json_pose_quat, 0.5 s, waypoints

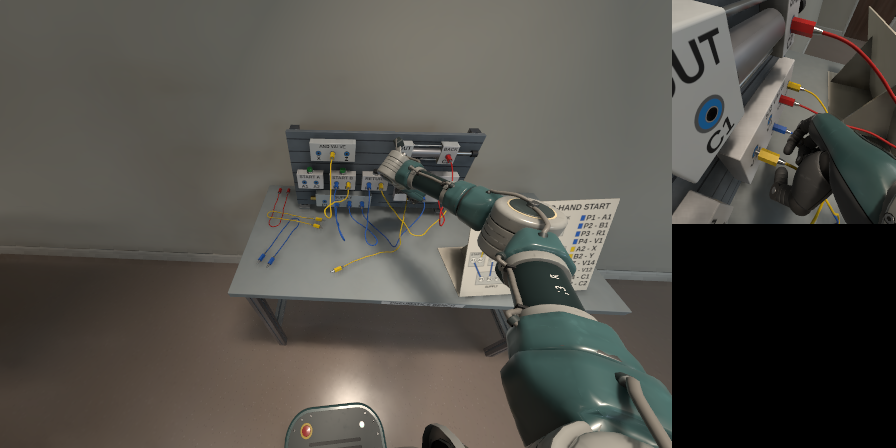R 728 -315 921, 46 2 -89, -14 -99 -9, 9, tips 17 30 107, 18 63 108, 7 44 66, -10 42 58, -22 41 53. Base. Head -5 48. Camera 133 -11 1450, 67 -6 -74, -9 -100 0
{"arm": {"position": [0.728, -0.315, 0.921], "rotation": [0.029, -0.968, 0.078, -0.235], "gripper": 0.009, "thumb": [0.017, 0.030, 0.107], "index": [0.018, 0.063, 0.108], "middle": [0.007, 0.044, 0.066], "ring": [-0.010, 0.042, 0.058], "little": [-0.022, 0.041, 0.053]}, "base": [0.000, 0.000, 0.000], "head": [-0.086, 0.836]}

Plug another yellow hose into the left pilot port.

{"arm": {"rotation": [0.029, -0.969, 0.078, -0.234], "gripper": 0.001, "thumb": [0.017, 0.035, 0.107], "index": [0.019, 0.055, 0.108], "middle": [0.007, 0.043, 0.074], "ring": [-0.010, 0.040, 0.066], "little": [-0.021, 0.039, 0.060]}, "head": [-0.088, 0.836]}
